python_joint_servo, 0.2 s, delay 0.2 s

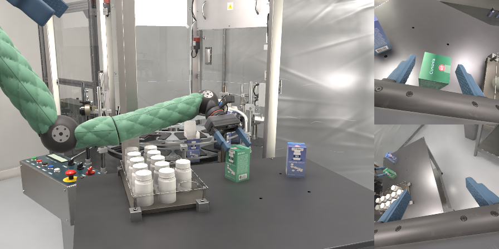R joints 4 48 15 143 -124 87 29, 586 -388 468, 72 23 -66, 17 -97 -15, 110. L joints 30 -3 24 76 40 -90 105, 924 263 113, 43 -70 -57, -85 -53 0, 80. Torso joints 941. Camera 737 -814 422, 2 98 -22, 100 -2 0
right.servo_j([0.070, 0.845, 0.270, 2.494, -2.159, 1.526, 0.509])
right.gripper.move(0.110)
left.servo_j([0.515, -0.059, 0.419, 1.333, 0.693, -1.562, 1.827])
left.gripper.move(0.080)
torso.move(0.941)

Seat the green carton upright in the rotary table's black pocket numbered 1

left.servo_j([0.515, -0.059, 0.418, 1.334, 0.692, -1.563, 1.828])
left.gripper.move(0.050)
